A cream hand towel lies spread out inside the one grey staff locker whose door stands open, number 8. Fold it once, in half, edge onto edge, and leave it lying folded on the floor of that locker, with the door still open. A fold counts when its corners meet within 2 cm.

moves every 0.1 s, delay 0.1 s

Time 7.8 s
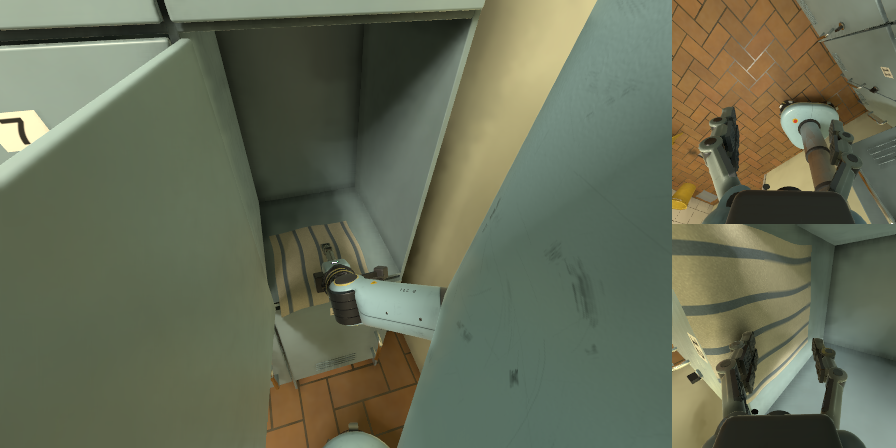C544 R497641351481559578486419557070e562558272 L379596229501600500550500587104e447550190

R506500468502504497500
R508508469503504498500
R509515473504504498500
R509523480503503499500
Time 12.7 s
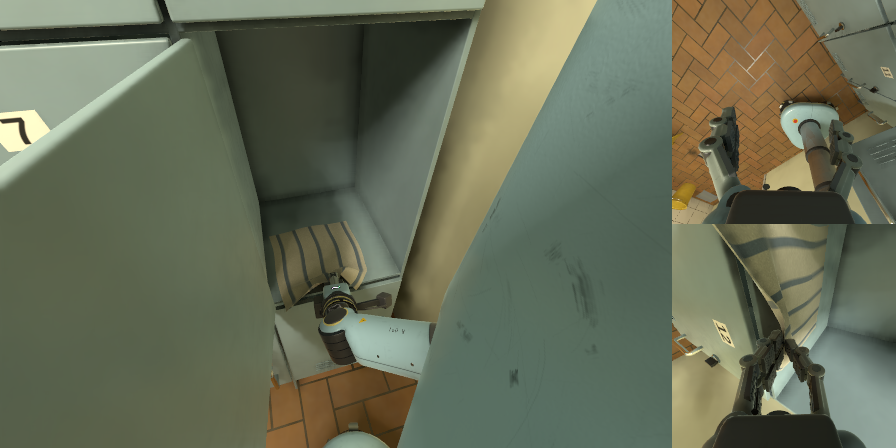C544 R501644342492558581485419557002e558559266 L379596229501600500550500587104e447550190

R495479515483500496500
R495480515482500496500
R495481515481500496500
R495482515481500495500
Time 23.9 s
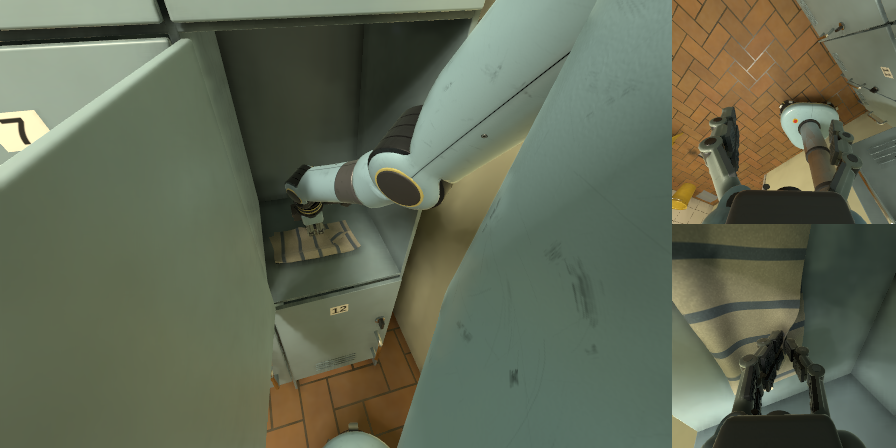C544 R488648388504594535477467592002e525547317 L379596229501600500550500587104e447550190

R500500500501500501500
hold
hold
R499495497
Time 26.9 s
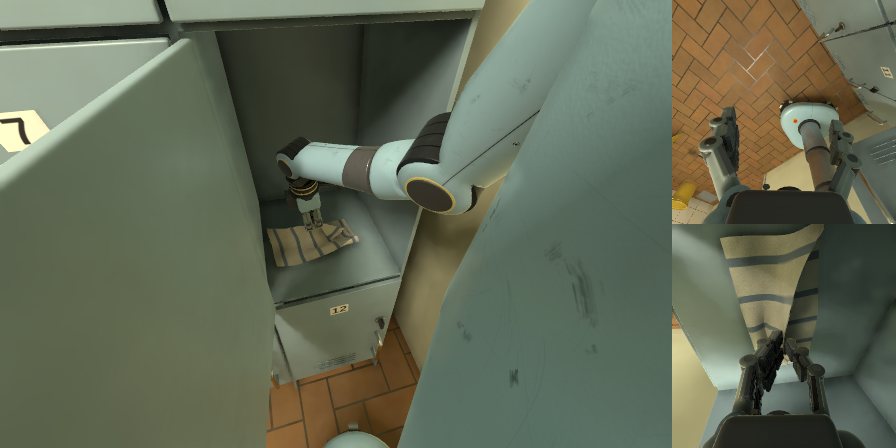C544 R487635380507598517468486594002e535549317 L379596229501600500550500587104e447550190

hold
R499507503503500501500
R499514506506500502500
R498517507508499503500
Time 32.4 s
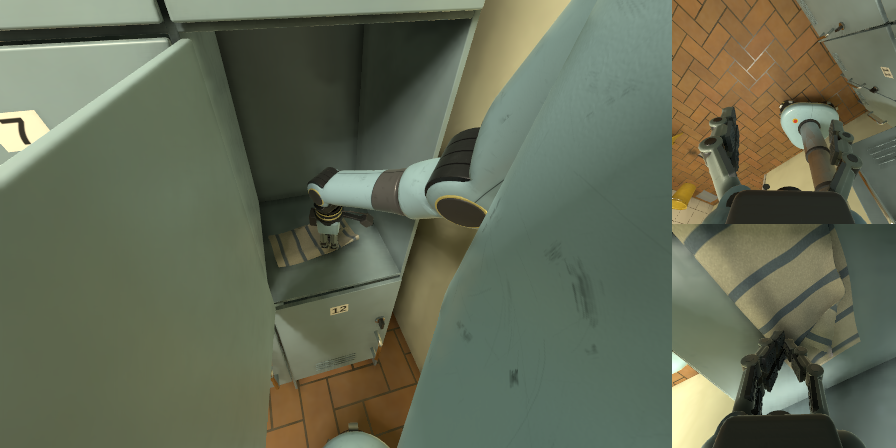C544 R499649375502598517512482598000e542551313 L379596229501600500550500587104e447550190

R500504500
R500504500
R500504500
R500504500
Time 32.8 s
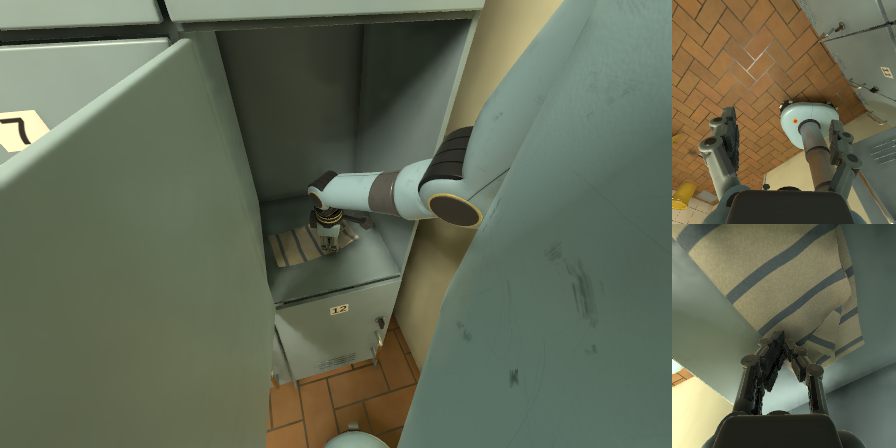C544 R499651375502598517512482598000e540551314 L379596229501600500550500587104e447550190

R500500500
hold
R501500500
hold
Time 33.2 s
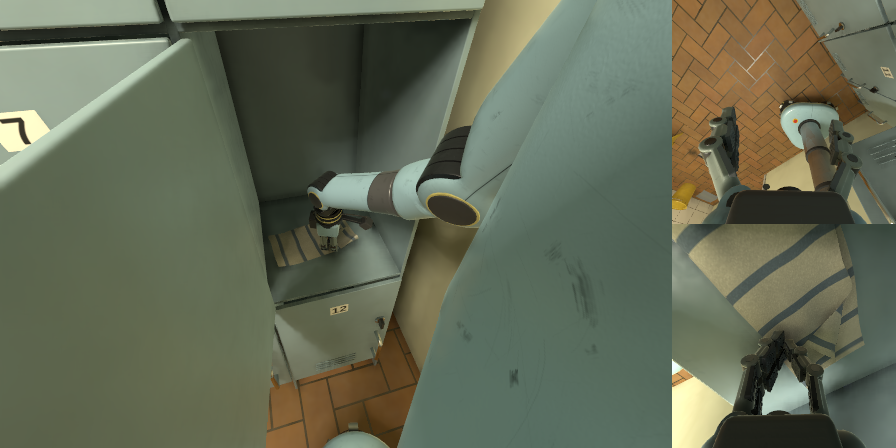C544 R499651375502598517512482598000e540551313 L379596229501600500550500587104e447550190

hold
hold
R502499506
R504499513501501500500
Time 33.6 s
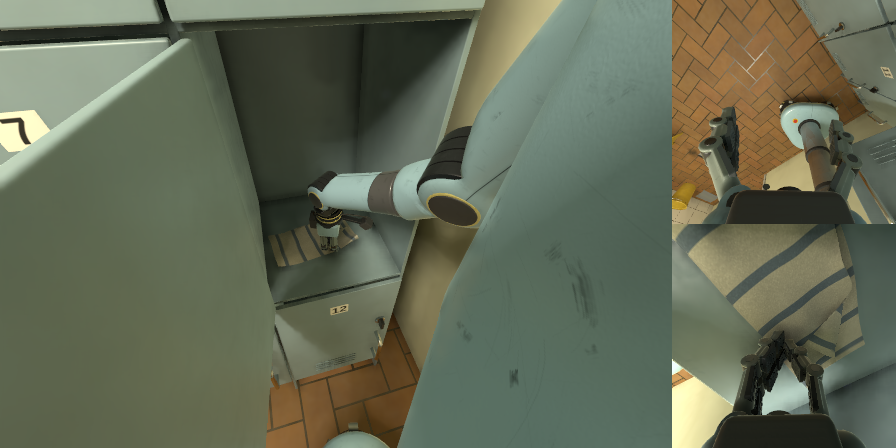C544 R499651375502598517512482598000e541551313 L379596229501600500550500587104e447550190

R505499519503501499500
R504498521505500498500
R505495521508500497500
R504493521512501497500
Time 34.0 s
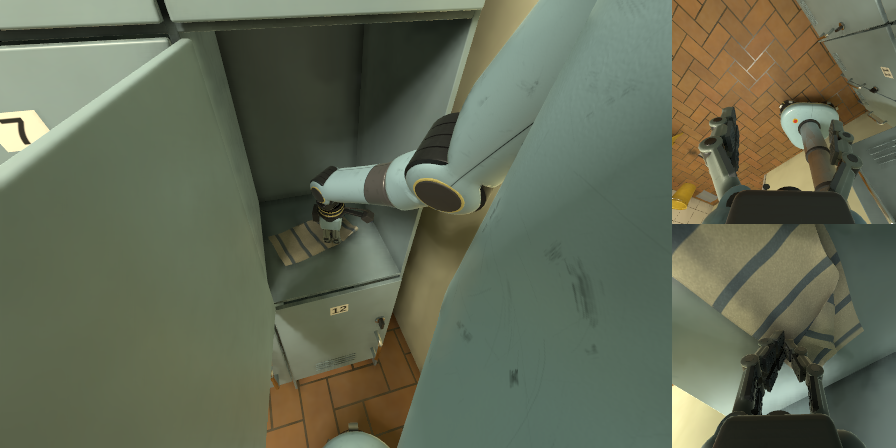C544 R501651383504597522513477597000e537549317 L379596229501600500550500587104e447550190

R505492520514501496500
R505492520514501495500
R505493521514501495500
R504494521513502496500
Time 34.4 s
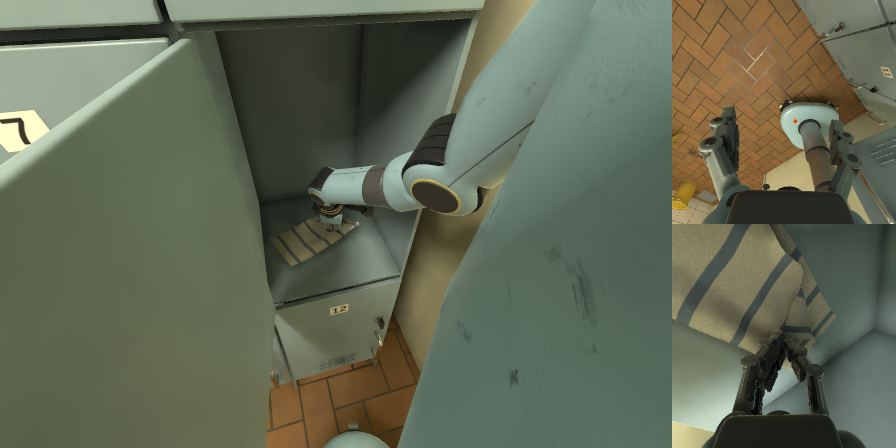C544 R503647392511591541512458590000e536549317 L379596229501600500550500587104e447550190

R504494521512501497500
R504494520510501497500
R504490516508501498500
R502485511506501498500
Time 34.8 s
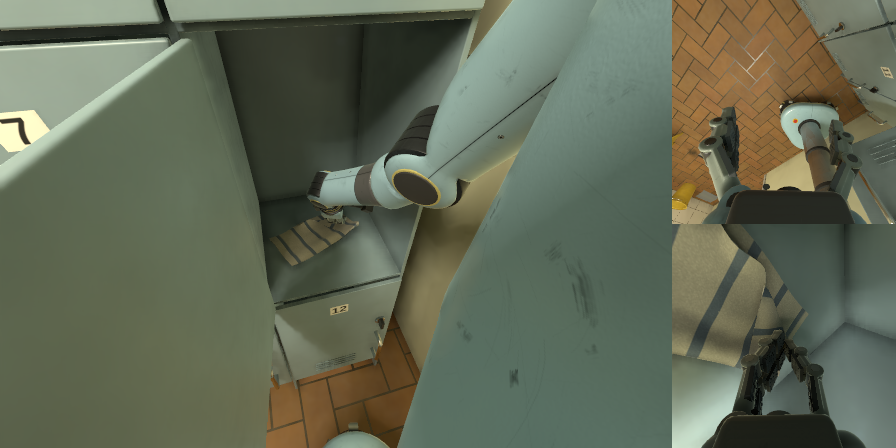C544 R505645400515583554511444582000e531547318 L379596229501600500550500587104e447550190

R502481505
R501482500
R500489499
hold
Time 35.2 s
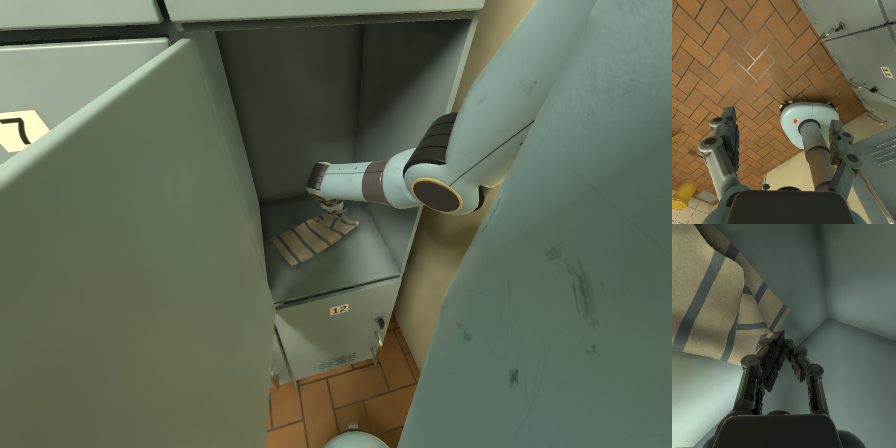C544 R505638402517580557511441580000e537549317 L379596229501600500550500587104e447550190

hold
R498499495496499501500
R498499490491499502500
R498499488488499502500
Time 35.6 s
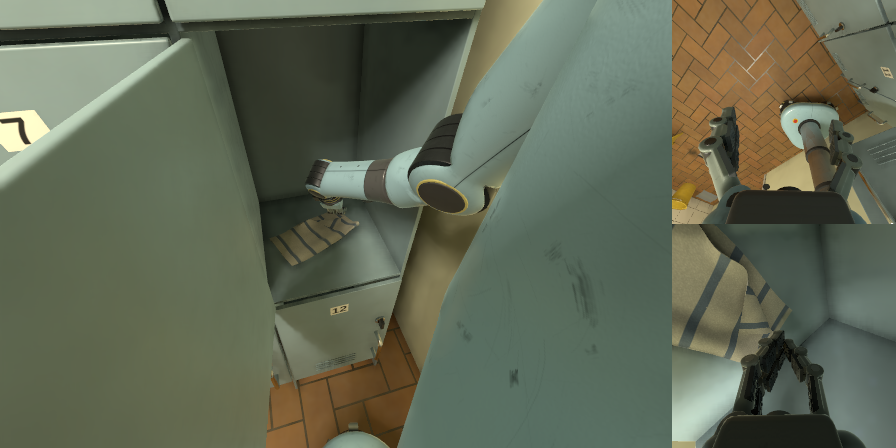C544 R505638401516583554511444582000e538549317 L379596229501600500550500587104e447550190

R497500487486498503500
R496500486484498503500
R496499486484498503500
R496499486484499503500
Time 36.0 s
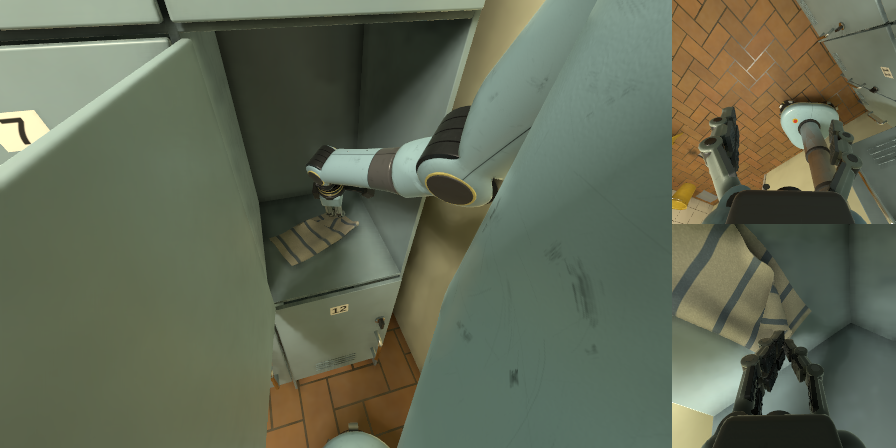C544 R503638396512593536511463592000e541548319 L379596229501600500550500587104e447550190

R496500485484499503500
R495499486484498503500
R496499487485498502500
R497499489488499502500
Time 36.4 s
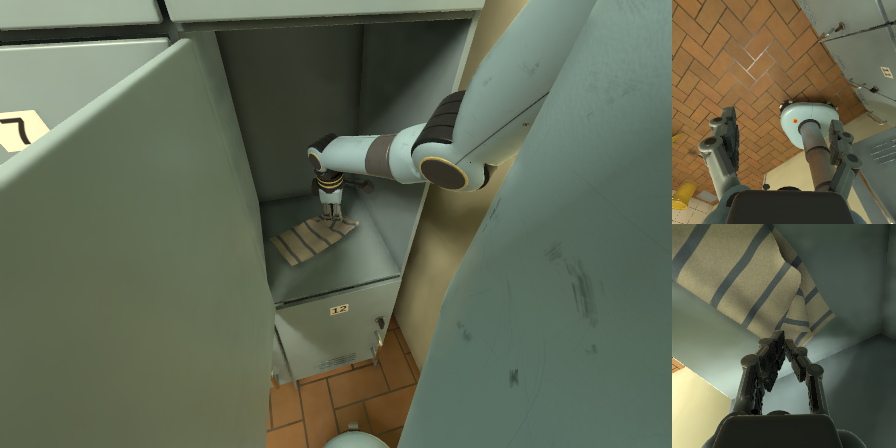C544 R502638390507599515510485598000e540545323 L379596229501600500550500587104e447550190

R498500491491500501500
R499500495495500501500
hold
R501499500
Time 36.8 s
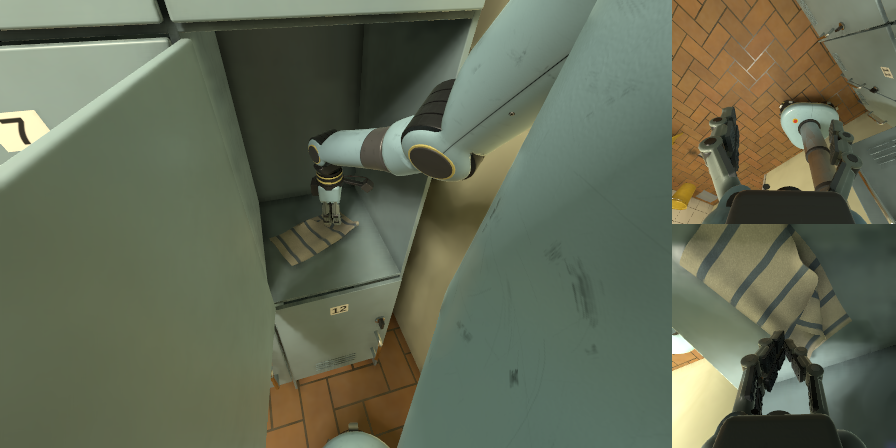C544 R501638387505600504510496599000e537543326 L379596229501600500550500587104e447550190

hold
R500500500 L500500500
R500505500e498505501 L500505500e500505500
R500513500e499513501 L500513500e500514500
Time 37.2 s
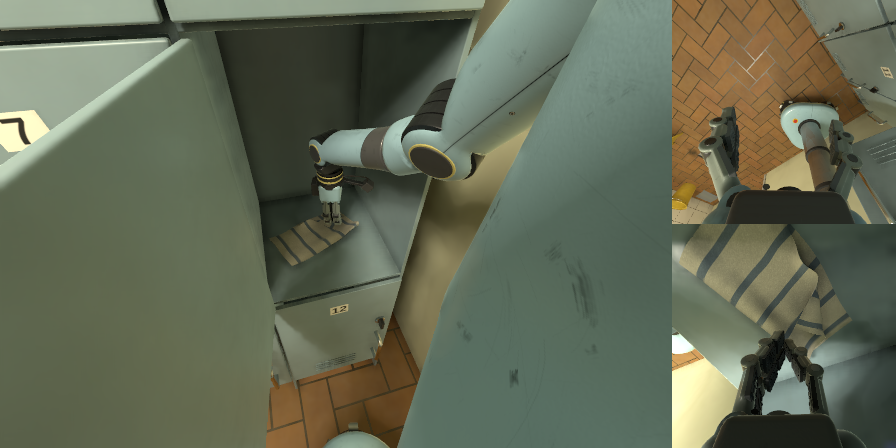C544 R501638387505600504510496599000e537543326 L379596229501600500550500587104e447550190

R500520499e499520500 L501520499e500520500
R500521500e499521500 L501521500e500521500
R500517500e501520500 L500517500e500520500
R500509500e502513500 L500509500e499513500
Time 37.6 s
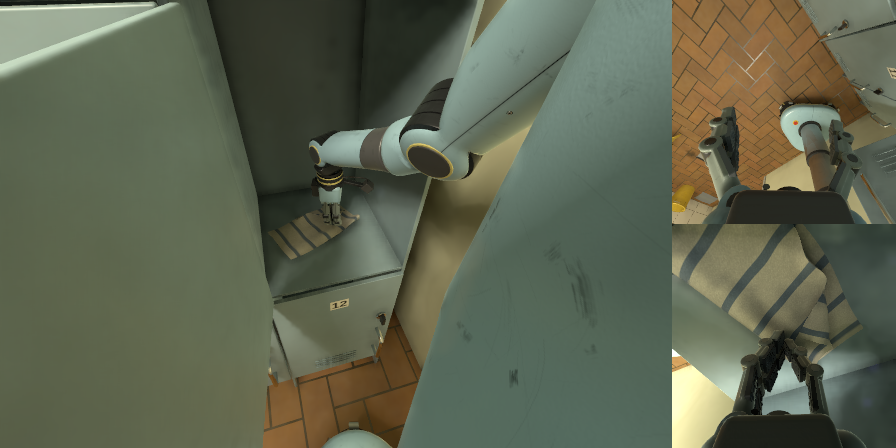C544 R501638387505600504509496599000e536542326 L379597229501600500550500587104e447549190

hold
R500499500500500500500
hold
R500500500
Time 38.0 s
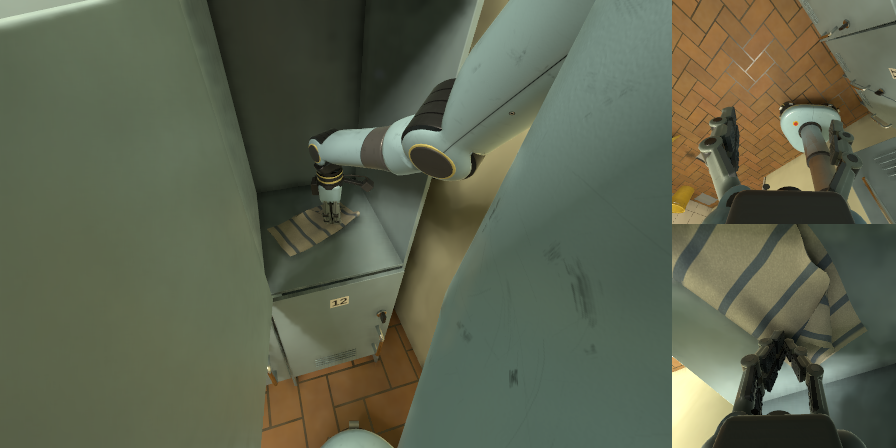C544 R501637387505600504510496599000e537543326 L379596229501600500550500587104e447550190

hold
R501501500
R501503500
R500505500
R500506499
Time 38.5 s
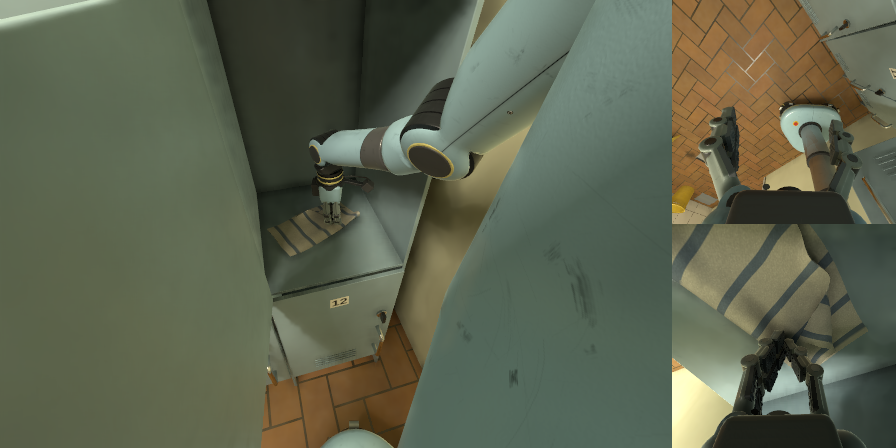C544 R501638387505600504509496599000e536543326 L379596229501600500550500587104e447550190

R500506499
R500505500
R500505500
R500506500
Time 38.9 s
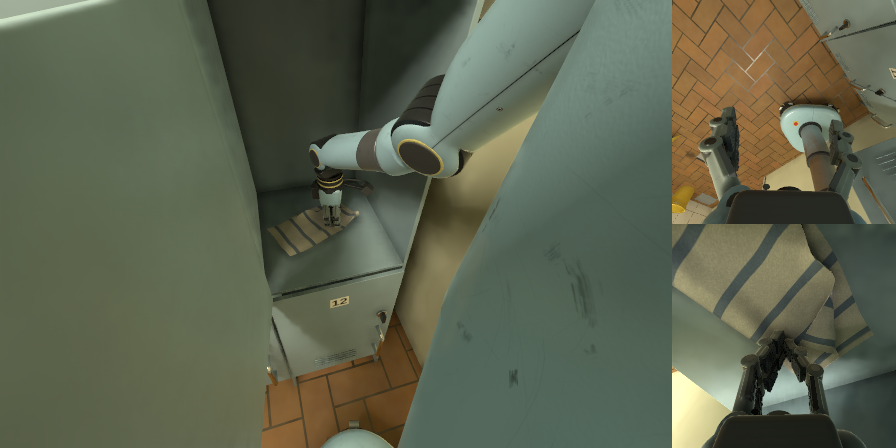C544 R501641387505600503510496599000e533542327 L379596229501600500550500587104e447550190

R500500500
R501500499
R501500500
hold
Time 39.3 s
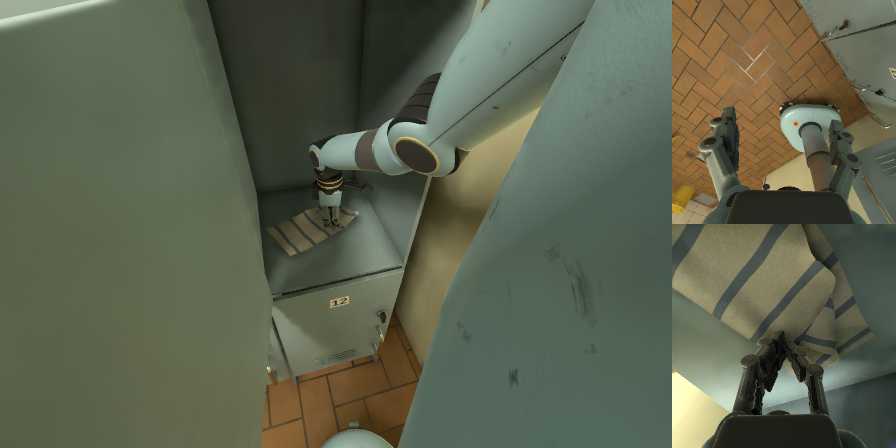C544 R501641387505600503509496599000e533542327 L379596229501600500550500587104e447550190

hold
hold
R501500500500500500540
R501500502500500500540
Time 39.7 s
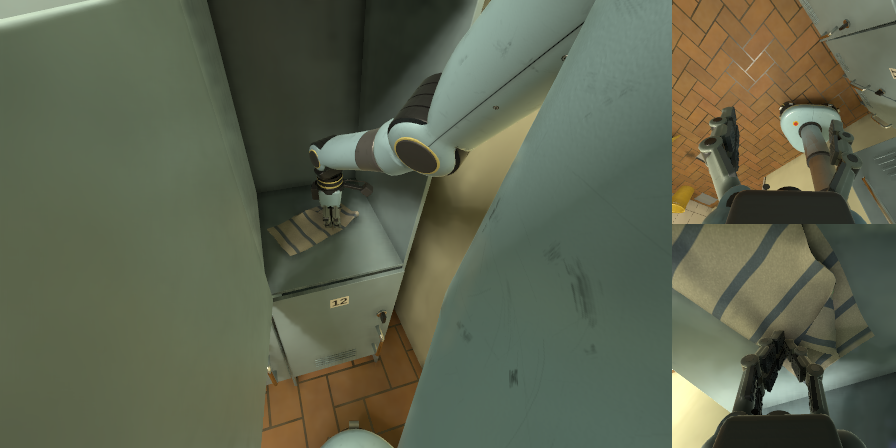C544 R501641387505600503509496599000e533542327 L379596229501600500550500587104e447550190

R501500504500500500540
R501501505500500500539
R501501506
R501501504
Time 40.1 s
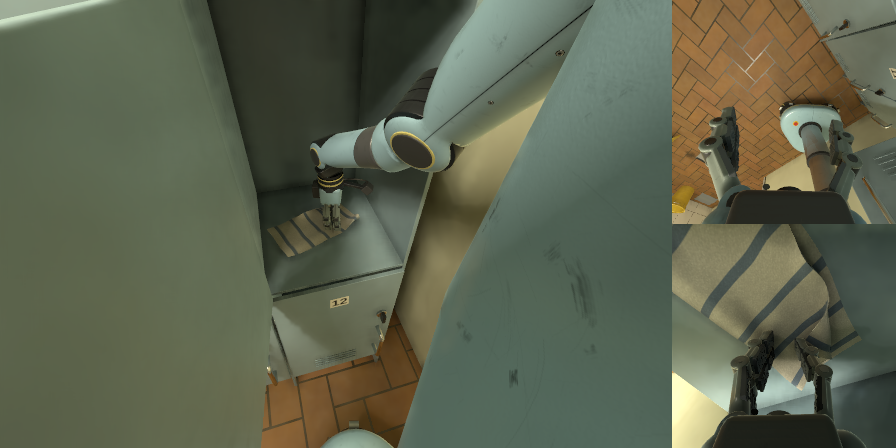C544 R501641388505600503509496599036e531540328 L379596229501600500550500587104e447550190

R500500502
hold
hold
hold
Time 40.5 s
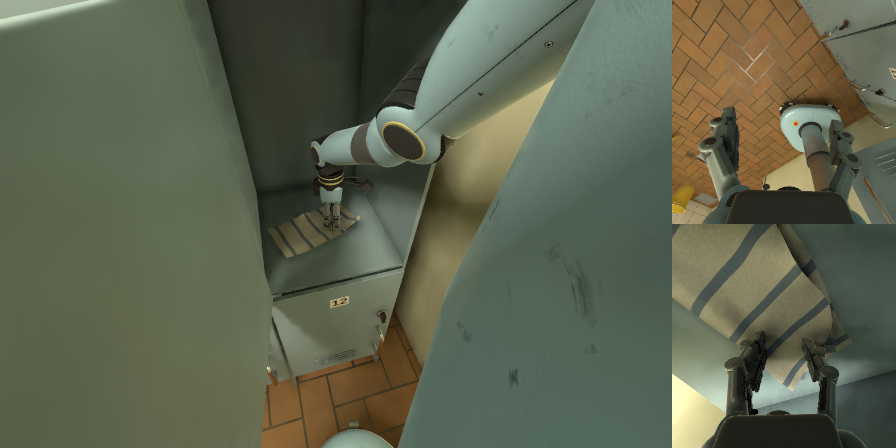C544 R501641390505600503509496599048e529539329 L379596229501600500550500587104e447550190

hold
hold
hold
R498491499501497499500
R496483498502494499500
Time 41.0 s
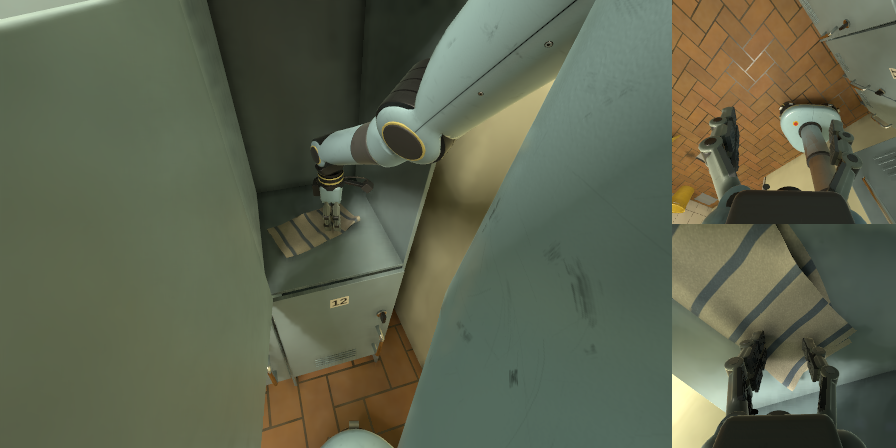C544 R501641390505600503509496599048e529539329 L379596229501600500550500587104e447550190

R492480497502490500500
R488482496502487501500
R484486497501485501500
R482490497500484501500
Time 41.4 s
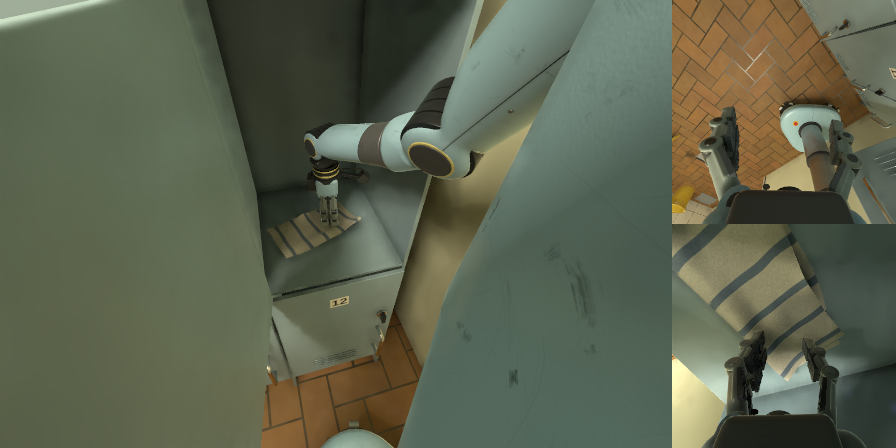C544 R498633389505600507496493600048e537543326 L379596229501600500550500587104e447550190

R480493496500484502500
R479496495500485502500
R480499495500488501500
R484500497500491500500
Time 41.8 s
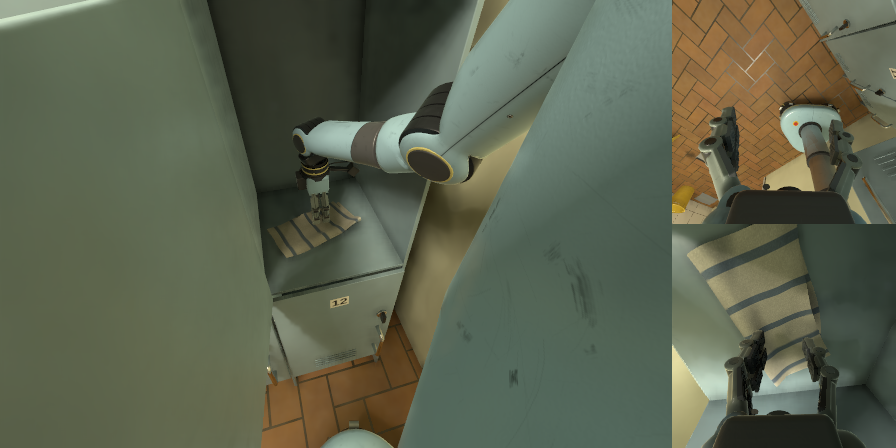C544 R490630387501600508473493596048e535543325 L379596229501600500550500587104e447550190

R491500498500495500500
R497500499
hold
hold
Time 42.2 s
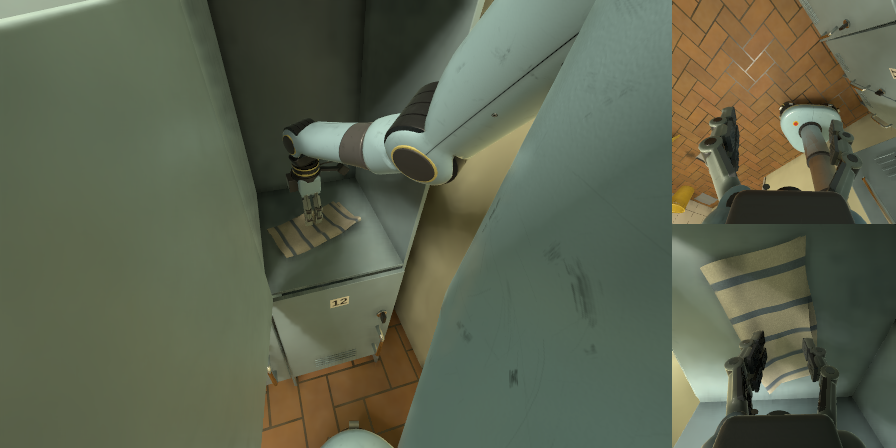C544 R485631386500600508465493593048e532543324 L379596229501600500550500587104e447550190

R496502506504496503460
R491505512508492506460
R489509512509492507460
R490513511508493506461
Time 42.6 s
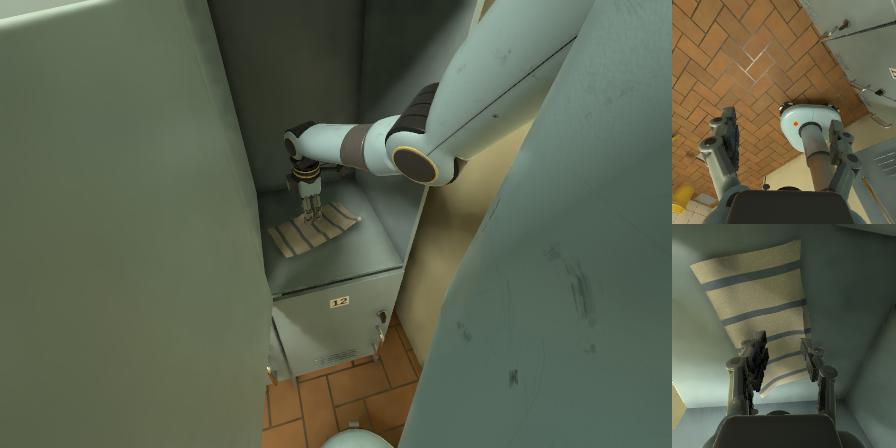C544 R483632389496599513460486591039e532543324 L379596229501600500550500587104e447550190

R493515508506495504500
R496515505504497502500
R498509502
R499503500
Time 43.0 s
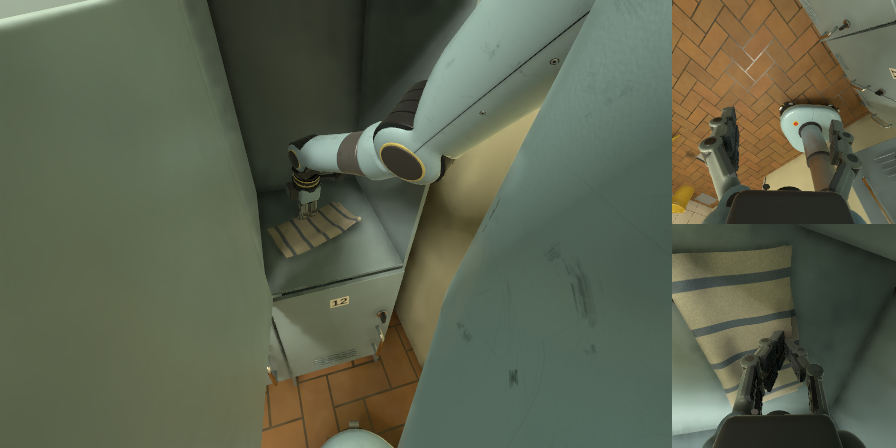C544 R480638392488597521454476586000e527542324 L379596229501600500550500587104e447550190

hold
hold
hold
R501502500
R501504500
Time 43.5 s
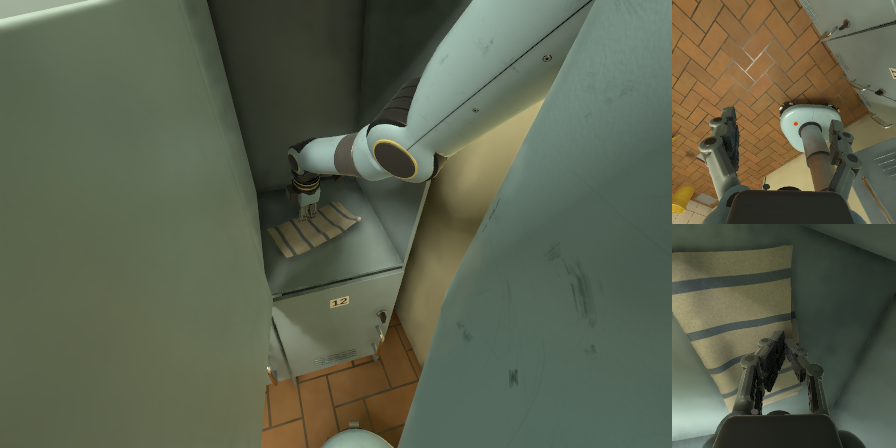C544 R480639392488597521454476585000e526542324 L379596229501600500550500587104e447550190

R500505500
R499505500
R500505500
R500500500
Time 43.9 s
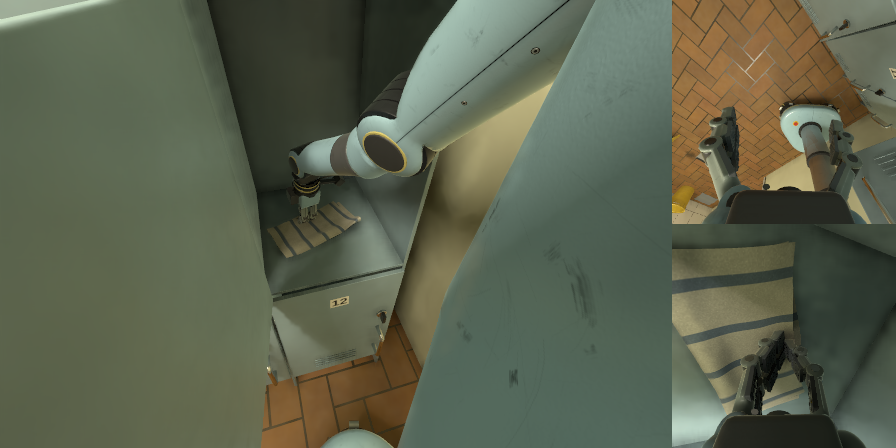C544 R480641393488597521454476585000e523541325 L379596229501600500550500587104e447550190

R501500499
hold
hold
hold
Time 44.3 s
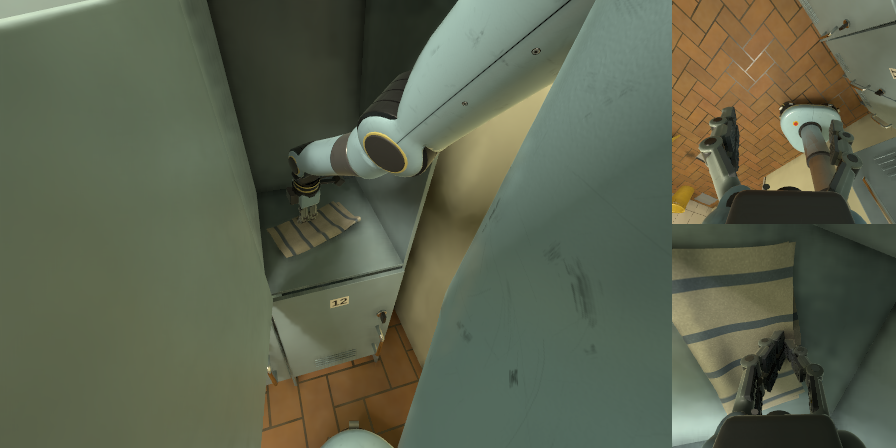C544 R480641392488597521454476586000e523541325 L379596229501600500550500587104e447550190

hold
R500490498499504499500
R500481497499508499500
R499482497498513499500
R498488497497517500500
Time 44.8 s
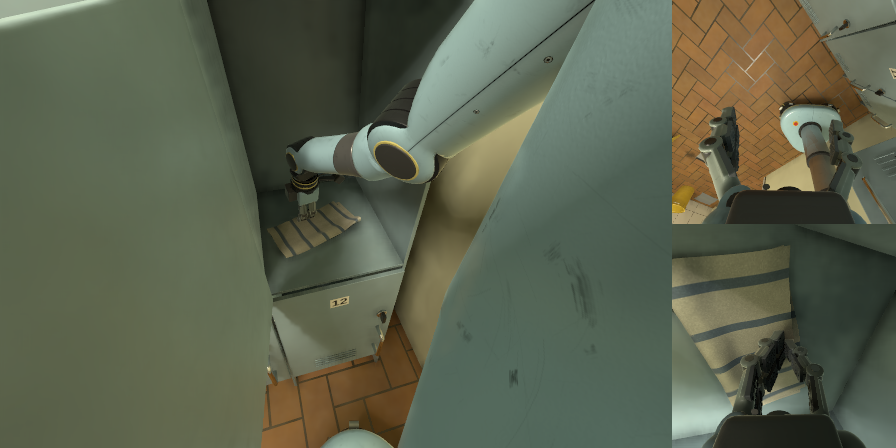C544 R480637392490597521459477588000e528543324 L379596229501600500550500587104e447550190

R496492497497518500500
R497493497497518500500
R497493497497518500500
R497494497498518501500
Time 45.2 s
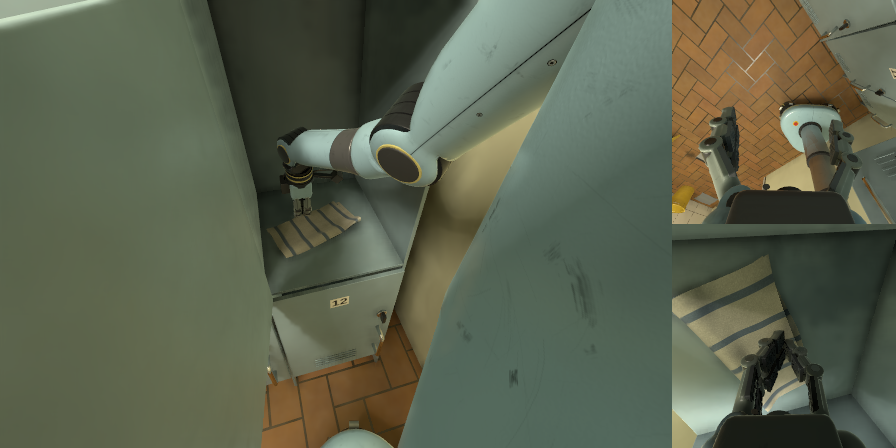C544 R479633391496598519483481597000e527543323 L379596229501600500550500587104e447550190

R497495497498518501500
R497496497497517501500
R496496497497517501500
R496496497497518501500
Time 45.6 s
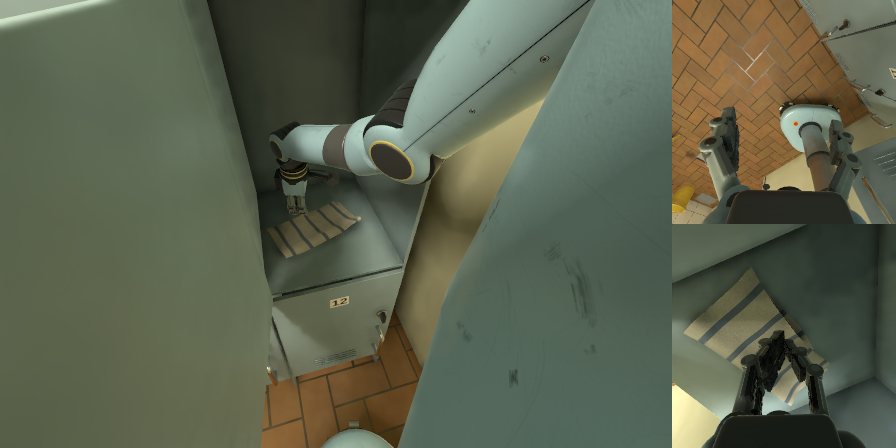C544 R477631390499599516509484598000e525542324 L379596229501600500550500587104e447550190

R496496497497518501500
R497497497498518502500
R497497498498517502500
R497497498498517502500
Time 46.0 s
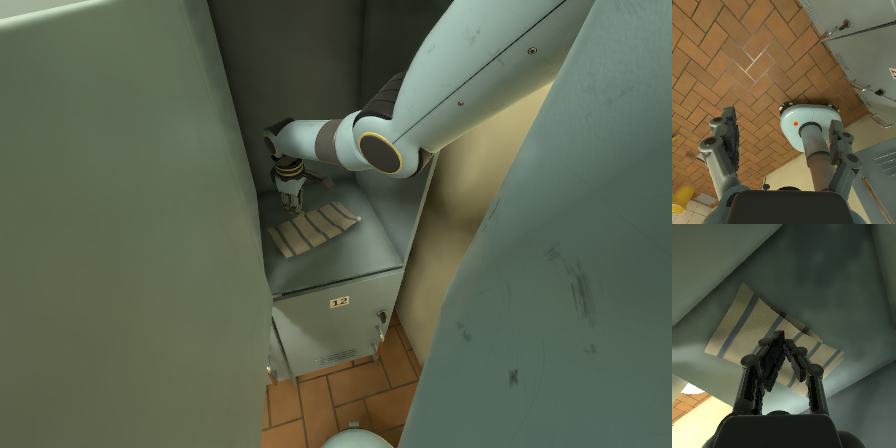C544 R476630388501599513535488593000e522541325 L379596229501600500550500587104e447550190

R496497498498518502500
R496498498497518502500
R496498498498518502500
R496498498498517502500
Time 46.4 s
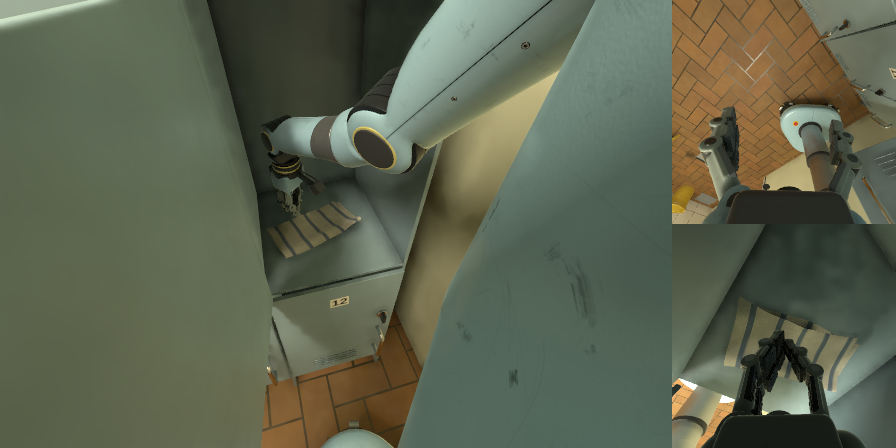C544 R474629388501600509559492581000e520539326 L379596229501600500550500587104e447550190

R497499497498517502500
R497498498498517503500
R496499499499516503500
R497499499499513502500
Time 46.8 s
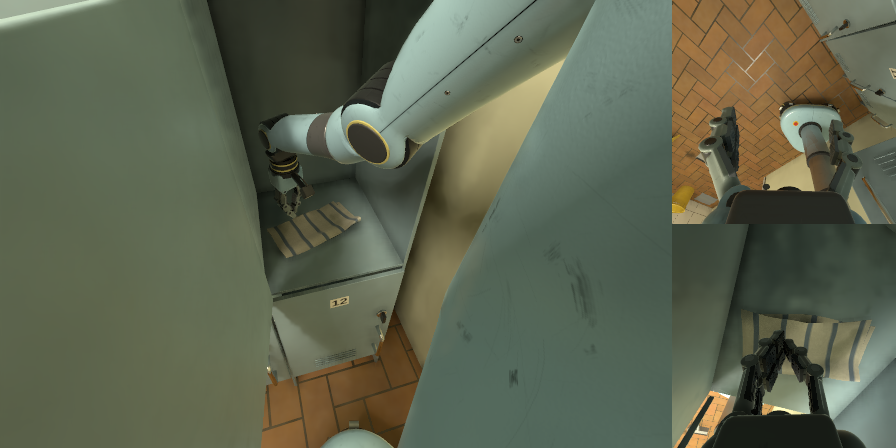C544 R472628387499600506578496563000e519538326 L379596229501600500550500587104e447550190

R498499499500508501500
hold
R501499500500500500500
hold
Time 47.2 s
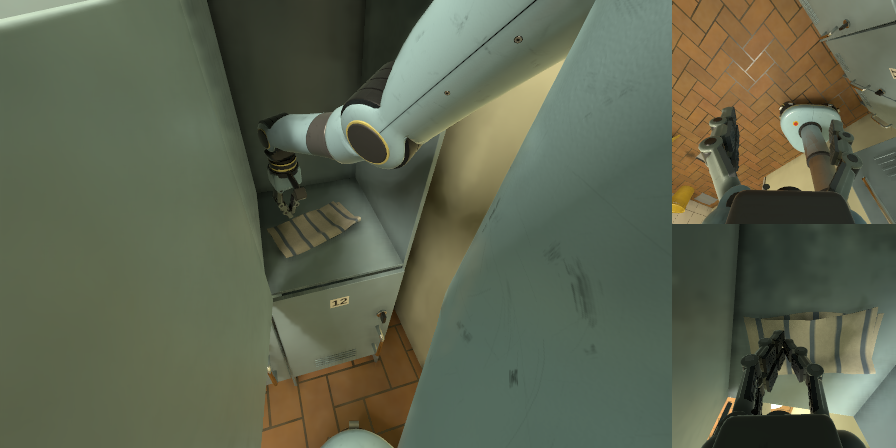C544 R471628386498600507585498552000e518538326 L379596229501600500550500587104e447550190

R500500500 L500500500
R500505499e500505500 L500505500e500505500
R500513499e501514500 L500513500e500514500
R501521500e501521500 L501520499e500521500
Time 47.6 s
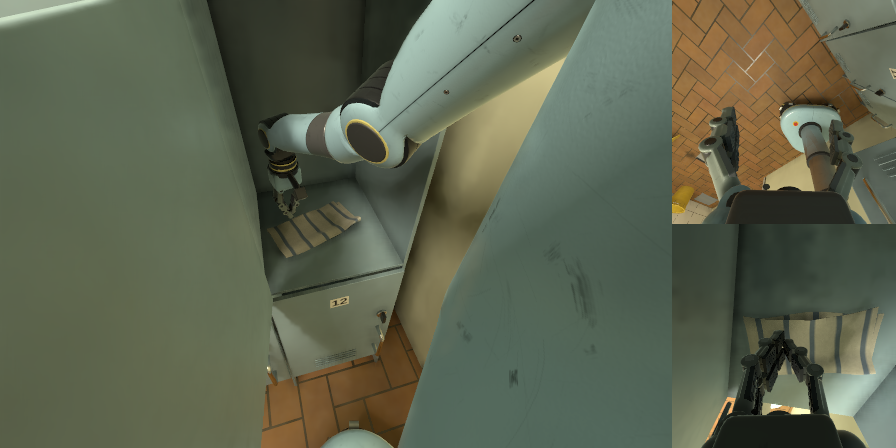C544 R471628386498600506585498552000e518538326 L379596229501600500550500587104e447550190

R500521500e501523500 L501521500e500523500
R500517500e502520500 L500517500e500519500
R500509500e501512500 L500509500e500511500
hold
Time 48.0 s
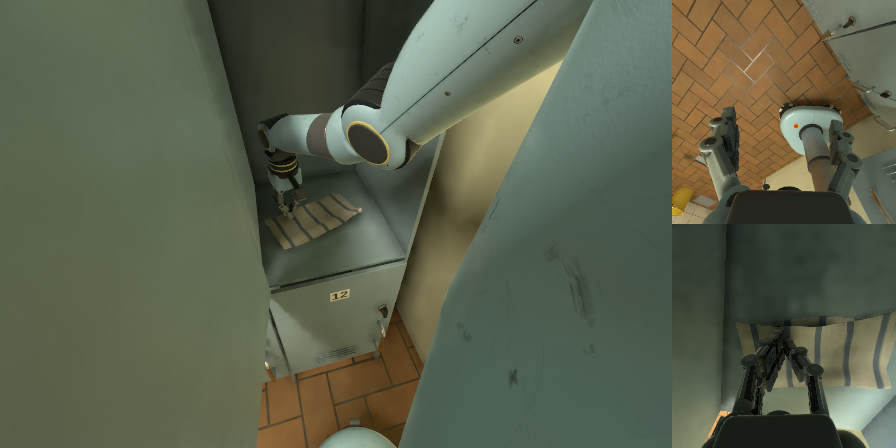C544 R472628386498600506585498553000e519539326 L380596229501600500550500587104e447551190

R500499500
hold
hold
hold
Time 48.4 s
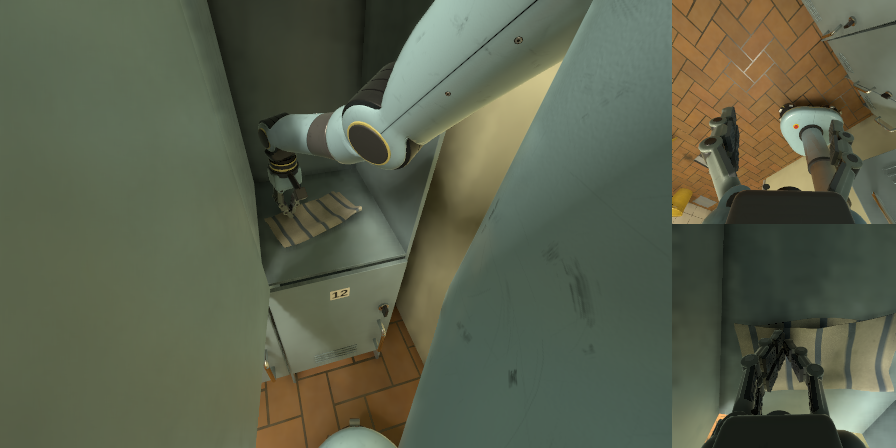C544 R472628386498600506585498553000e519539326 L379596229501600500550500587104e447550190

R500502500
R500505500
R500506500
R500505500
R501505500
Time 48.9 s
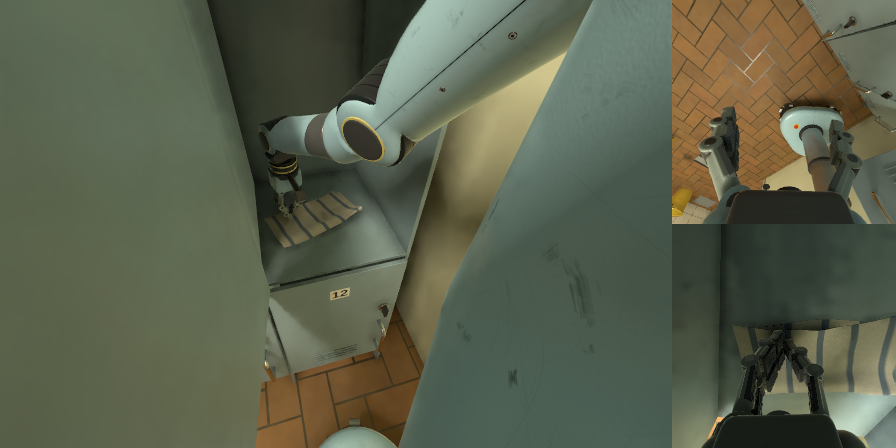C544 R472630386498600506585498553000e517537327 L379596229501600500550500587104e447550190

R500505500
R500505500
R501500499
hold
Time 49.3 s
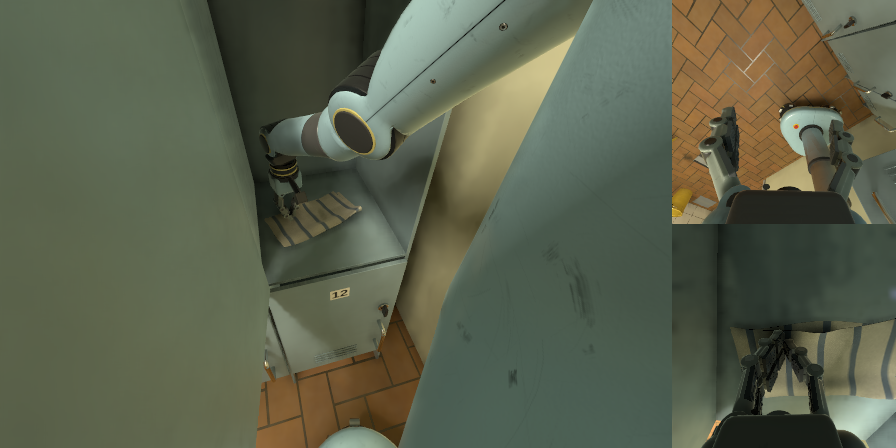C544 R471631387498600506585498553000e514536328 L379596229501600500550500587104e447550190

R501500500
hold
R500500500
hold
R503500502500500500540
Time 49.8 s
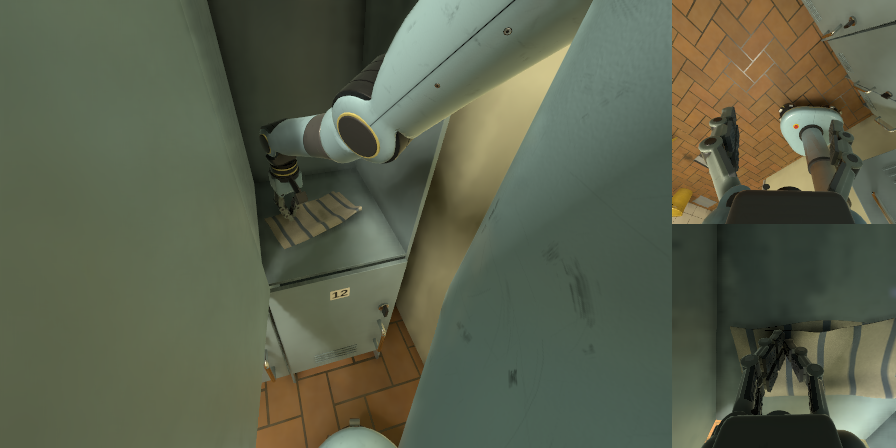C544 R472631386498600506585498553000e516537327 L379596229501600500550500587104e447550190

R511499506500500500540
R515499509500500500540
R515500509500500500540
R512501507500500500540
